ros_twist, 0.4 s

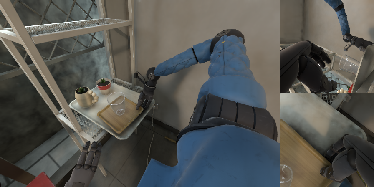R 427 -464 729, 12 73 -67, 6 -68 -73, 8, tips 16 32 124, 25 58 124, 6 54 124, -13 54 121. L 434 -151 760, 58 -81 -11, 33 36 -87, 44, tips 17 -16 123, 26 -77 125, 6 -77 124, -15 -77 121. Camera 172 -75 1209, 42 -66 -62, -85 -53 0

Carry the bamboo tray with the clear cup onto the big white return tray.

right_twist: {linear: {x: -0.002, y: -0.006, z: -0.001}, angular: {x: 0.00, y: 0.00, z: 0.00}}
right_gripper: {position: 0.000}
right_thumb: {thumb_x: 0.000, thumb_y: 0.000, thumb_z: 0.000}
right_index: {index_x: 0.000, index_y: 0.002, index_z: 0.001}
right_middle: {middle_x: 0.000, middle_y: 0.000, middle_z: 0.000}
right_ring: {ring_x: 0.000, ring_y: 0.000, ring_z: 0.000}
left_twist: {linear: {x: 0.001, y: 0.000, z: -0.001}, angular: {x: 0.00, y: 0.00, z: 0.00}}
left_gripper: {position: 0.044}
left_thumb: {thumb_x: 0.000, thumb_y: 0.000, thumb_z: 0.000}
left_index: {index_x: 0.000, index_y: 0.000, index_z: 0.000}
left_middle: {middle_x: 0.000, middle_y: 0.000, middle_z: 0.000}
left_ring: {ring_x: 0.000, ring_y: 0.000, ring_z: 0.000}
